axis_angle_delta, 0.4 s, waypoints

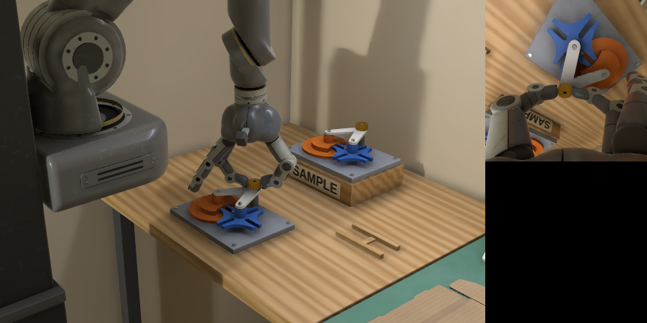R 444 77 62, 4 0 -100, -60 80 -3, 22, tips 0 -25 157, 30 111 167, 0 20 160, -30 114 166. Base. Camera -360 -906 674, 57 72 -41, 78 -62 -1

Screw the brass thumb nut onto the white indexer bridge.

position: 0.1 0.1 -0.1; rotation: -0.02 0.01 -1.00 17.9; gripper: 0.7; thumb: 0.0 0.3 -0.1; index: 0.0 0.6 -0.5; middle: 0.0 -0.5 -0.2; ring: 0.0 0.6 -0.5
base: 0.0 0.0 0.0
